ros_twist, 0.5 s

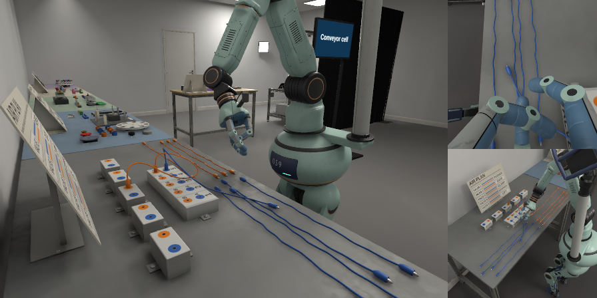R 361 134 163, 4 69 -72, 85 -41 -34, 26, tips 0 29 103, 15 9 146, -15 9 146. Base. Camera 826 715 390, -53 -79 -30, -83 55 1

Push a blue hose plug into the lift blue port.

twist: {linear: {x: -0.029, y: 0.085, z: -0.174}, angular: {x: -0.26, y: 1.15, z: -0.61}}
gripper: {position: 0.026}
thumb: {thumb_x: 0.000, thumb_y: 0.000, thumb_z: 0.000}
index: {index_x: 0.000, index_y: 0.000, index_z: 0.000}
middle: {middle_x: 0.000, middle_y: 0.000, middle_z: 0.000}
cmd_vel: {linear: {x: 0.000, y: 0.000}, angular: {z: 0.000}}
